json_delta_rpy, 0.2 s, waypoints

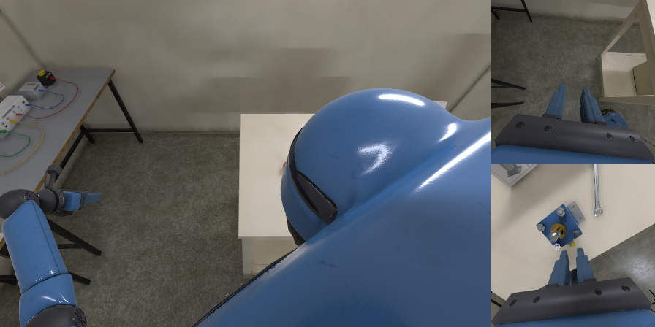R 4 -760 192, 0 0 -100, -95 -30 0, 17. L 722 9 207, 31 -48 -82, -84 -54 0, 30. Base. Head -48 52. Camera 80 -56 876, 41 -46 -79, -74 -67 0

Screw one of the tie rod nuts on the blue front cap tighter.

{"right": {"position": {"x": -4.2, "y": -8.6, "z": -2.5}, "rotation": {"roll": 0.0, "pitch": 0.0, "yaw": -8.9}}, "left": {"position": {"x": -0.1, "y": 0.6, "z": -0.3}}, "base": {"forward": 0.2, "left": 0.2, "turn_left": 0.0}, "head": {"pan": 0.1, "tilt": 0.0}}
